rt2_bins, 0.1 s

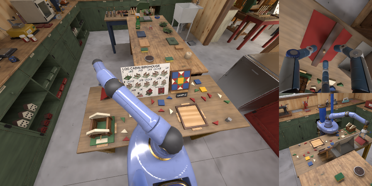R 588 354 98, 0 0 -100, 0 -100 0, 52, tips 0 -35 146, 30 17 146, -29 17 146. Base. Head -8 55. Camera 12 141 770, 57 -8 -82, -14 -99 0

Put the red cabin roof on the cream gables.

0 128 128 123 128 128 128 161 128 128 128 128 128 128 128 128 128 128 128 128 128 128
